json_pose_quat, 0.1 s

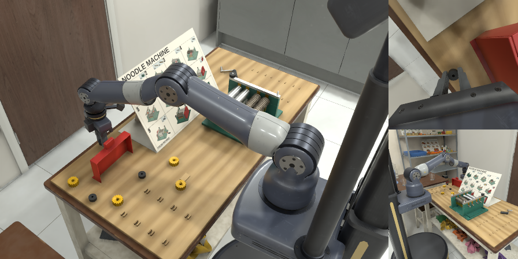R 725 37 794, 0 0 -100, -93 36 0, 24. Base. Camera -36 744 1791, 35 -64 -69, -87 -49 1
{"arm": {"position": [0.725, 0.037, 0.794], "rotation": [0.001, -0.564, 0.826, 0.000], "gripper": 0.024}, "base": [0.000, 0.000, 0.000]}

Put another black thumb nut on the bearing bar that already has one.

{"arm": {"position": [0.725, 0.037, 0.801], "rotation": [0.000, -0.563, 0.826, 0.001], "gripper": 0.000}}
